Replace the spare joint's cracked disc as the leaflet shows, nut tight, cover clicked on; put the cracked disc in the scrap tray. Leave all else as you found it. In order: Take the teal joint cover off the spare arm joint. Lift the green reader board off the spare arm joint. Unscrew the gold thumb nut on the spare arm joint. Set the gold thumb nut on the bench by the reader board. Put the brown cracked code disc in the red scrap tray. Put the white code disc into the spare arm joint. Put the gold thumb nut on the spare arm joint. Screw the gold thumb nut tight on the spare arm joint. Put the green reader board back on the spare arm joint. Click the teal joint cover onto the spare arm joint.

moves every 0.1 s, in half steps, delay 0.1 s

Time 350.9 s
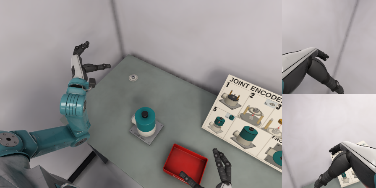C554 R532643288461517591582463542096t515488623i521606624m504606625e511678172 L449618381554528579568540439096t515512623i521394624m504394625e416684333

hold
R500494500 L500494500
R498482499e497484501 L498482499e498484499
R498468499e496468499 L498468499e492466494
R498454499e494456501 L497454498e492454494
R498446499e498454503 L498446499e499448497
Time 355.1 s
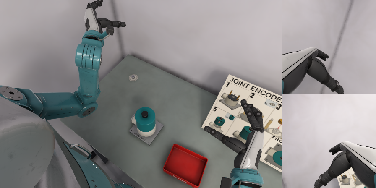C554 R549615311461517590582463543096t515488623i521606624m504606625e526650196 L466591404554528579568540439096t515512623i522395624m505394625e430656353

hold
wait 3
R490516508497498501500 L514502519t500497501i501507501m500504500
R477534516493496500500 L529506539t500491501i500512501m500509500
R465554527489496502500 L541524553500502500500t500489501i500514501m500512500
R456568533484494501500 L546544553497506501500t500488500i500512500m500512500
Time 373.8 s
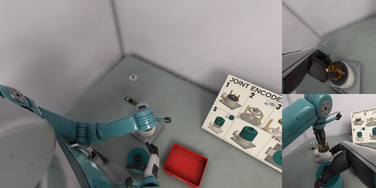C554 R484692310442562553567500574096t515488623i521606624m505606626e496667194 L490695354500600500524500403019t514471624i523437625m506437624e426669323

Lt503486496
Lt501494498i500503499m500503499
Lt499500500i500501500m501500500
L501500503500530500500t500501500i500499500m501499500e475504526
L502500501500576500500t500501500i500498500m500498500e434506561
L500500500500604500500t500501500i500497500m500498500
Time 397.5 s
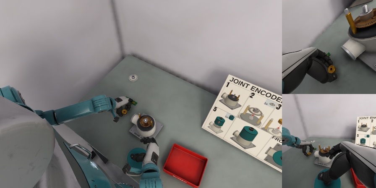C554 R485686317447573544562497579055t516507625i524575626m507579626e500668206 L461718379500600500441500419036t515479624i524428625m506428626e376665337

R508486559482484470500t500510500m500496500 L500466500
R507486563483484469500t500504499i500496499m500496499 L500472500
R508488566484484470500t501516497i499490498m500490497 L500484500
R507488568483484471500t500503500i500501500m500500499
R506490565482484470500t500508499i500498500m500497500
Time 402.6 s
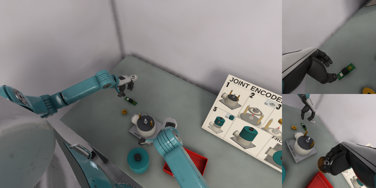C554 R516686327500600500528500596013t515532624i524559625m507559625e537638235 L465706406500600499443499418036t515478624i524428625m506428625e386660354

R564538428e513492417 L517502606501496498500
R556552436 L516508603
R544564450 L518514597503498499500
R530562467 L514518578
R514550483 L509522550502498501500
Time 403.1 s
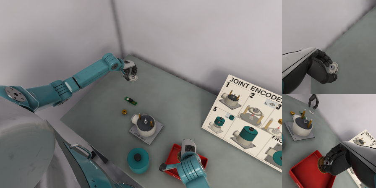C554 R531697309500600500528500596013t515532624i524559625m507559625e540637216 L470707434500600499445499417036t515478624i524428625m506428625e402653366

R503532495 L505520525
R500514500
L500504500
hold
hold
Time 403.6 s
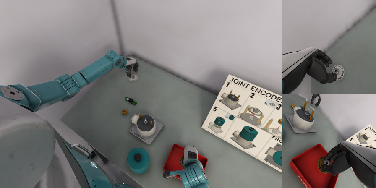C554 R533705307500600500528500596013t515532624i524559625m507559625e539639214 L471711441500600500445499416036t515478624i524428625m506428625e409649368

R500520500 L502512501
R500542500 L503526502
R498554499 L502532501
R500550500 L500528500
R499536502 L500522500
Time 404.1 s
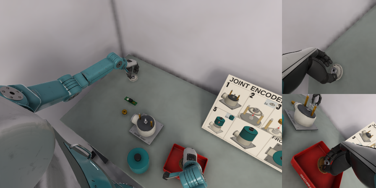C554 R533712307500600500528500596013t515532624i524559625m507559625e536643215 L471715441500600500445500416036t515478624i524428625m506428625e412649368

R500520500 L500516500
R500508500
L500502500
hold
hold
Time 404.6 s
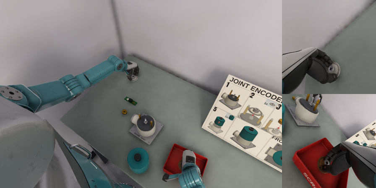C554 R533717307500600500528500596013t515531624i524559625m507559625e535645216 L471718441500600500445500416036t515478624i524428625m506428625e414649368

Rt500508498i499496499m500496499 Lt500495500i500505500m500505500
Rt500501500i500500501m500499500
Rt500499500i500501500m500501500 Li500505500m500505500
Rt500498500i500502500m500502500 Lt500496500i500505500m500505500
Ri500502499m500502499 Lt500496500i500505500m500505500
Rt500498500i500503500m500503500 Lt500496500i500505500m500505500
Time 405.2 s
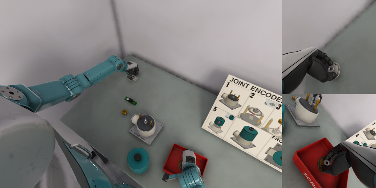C554 R533717307500600500528500596017t515529624i524562626m507561625e535645216 L471718441500600500445500416023t515473624i524435626m506435625e414649368

Rt500493500i500509500m500510500 Lt500496500i500505500m500505500
Ri500508500m500508500 Lt500496500i500505500m500505500
Rt500496500i500507500 Lt500501500m501500500
Rt501500500i500502500 Lt500494499i500503499m500502499
Rt500501500 Lt501488496i499504498m500505497
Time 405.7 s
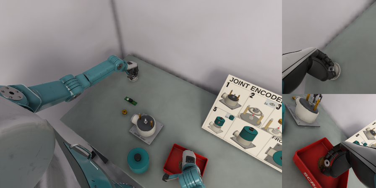C554 R533717307500600500528500596033t515523624i524571626m507570625e535645216 L471718441500600500445500416016t515471625i524440626m506439626e414649368

Ri500499500 Lt501485496i499505498m499506497
R500490500 L500496500t501489497i499504498m500505498
R500474500 L500484500i499505498
R500458500e515478496 L500468500
R500452500 L500450500500504500500
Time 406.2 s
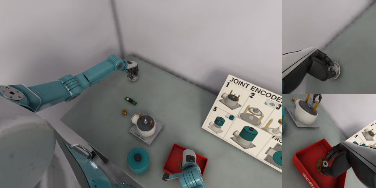C554 R533714307500600500528500596031t515524624i524570626m507570625e535644215 L471716441500600500446500416013t516468624i524440625m506440625e413649368

R498446499502502504500 L502434489500506500500
R493440500507506515500 L506420470500508500500t501489497
R481440499511510522500 L511418449498512499500t501488496i499506498m499506497
R466446501513512523500 L515428428498514499500t501487496m499507497
R456460501515514525500 L520444414500514500500t501486496i498507498
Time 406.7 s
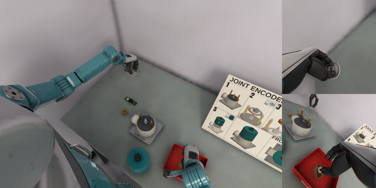C554 R530699307489599506533498594031t515524624i524570626m507570625e539638211 L473697433500600500439500421013t516468624i524440625m506440625e403650368

R454470500515514527500 L522460404499512502500m500507497
R451478500515514527500 L521472398497512501500
R443482502517514529500 L524478395497512501500e482516483
R433486502517516529500 L524482395497512501500
R428488502517516529500e471532482 L524484395498512499500
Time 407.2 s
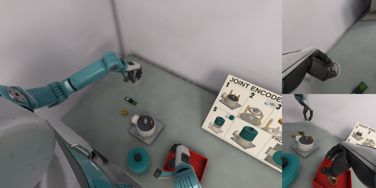C554 R515691308467592523547495588031t515524624i524570626m507570625e536642205 L479688407500600500431500428013t516468624i523440625m506440625e396654363

R427490503515514527500 L525486393498510499500
R428494502515514527500 L524486395499510502500
R434496501517514529500 L524486395499512502500
R441498501517514529500 L523484397500512500500
R447502503515514525500 L523488397500512500500
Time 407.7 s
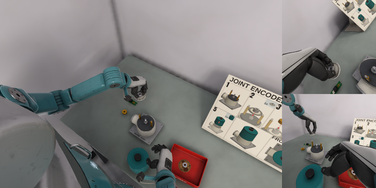C554 R496689309449576541560497580031t515524624i524570626m507570625e526652200 L485684379500600500424500435013t516468624i523440625m506440625e397660357

R448506501512512521500 L523492397499514502500
R456512501510508517500 L521500405497512501500
R467518502508506513500 L518512425498508499500
R480518501504504508500 L510524451500506500500
L503528478
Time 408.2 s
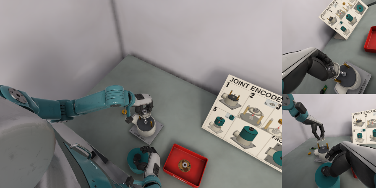C554 R484691310442563552567500575031t515524624i524570626m507570625e512660196 L490684356500600500418500443013t516468624i523440625m506440625e403665349

L501522496
R500500500 L502512501t500487495
hold
hold
hold
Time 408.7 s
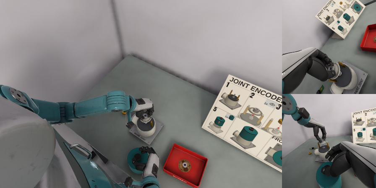C554 R484692310442562552567500574031t515524624i524570626m507570625e511661195 L491688354500600500418500443013t516468624i523440625m506440625e402666347

L498502499
L497504501
L497508501
L500514500
L500516500
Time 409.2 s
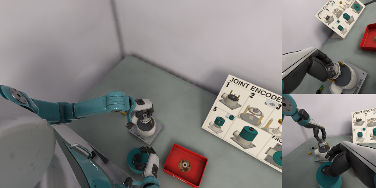C554 R483692310442562552567500574031t515524624i524570626m507570625e511661195 L490689354500600500418500443013t516468623i523440625m506440625e402666347

L500516500
L500516500
L500516500
hold
hold
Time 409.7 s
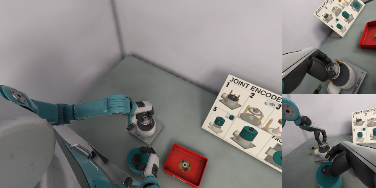C554 R484692310442562552567500574031t515524624i524570626m507570625e511661195 L490694354500600500417500444013t516468623i523440625m506440625e400666346

L500500500
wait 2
L500504500
L500508500t499487496
L500512500
L500510500
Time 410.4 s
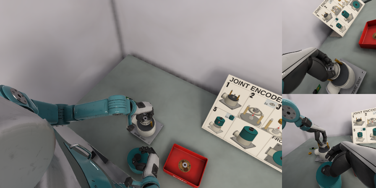C554 R484692310442562552567500574031t515524624i524570626m507570625e511661195 L490695354500600500418500443013t515468623i523440625m506440625e400666346

L500506500
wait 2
L503504502
L506502502
L500502500
L494500501
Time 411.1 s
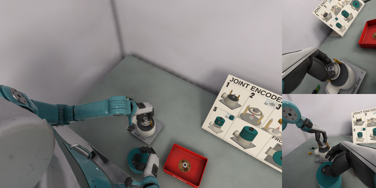C554 R483692310442562552567500574031t515524624i524570626m507570625e511661195 L491696354500600500418500443013t515469624i523441625m506440625e400667345

L495500504
L501500506
L502500501
L502500497
hold
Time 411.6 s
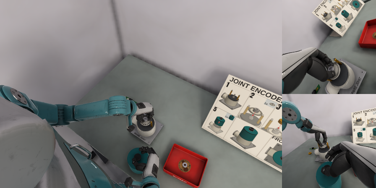C554 R484692310442562552567500574031t515524624i524570626m507570625e511661195 L491696354500600500417500444013t514468624i523441625m506440625e400667345

L502502501
L501502503
hold
L499500502
Lt502486496i499506498
hold
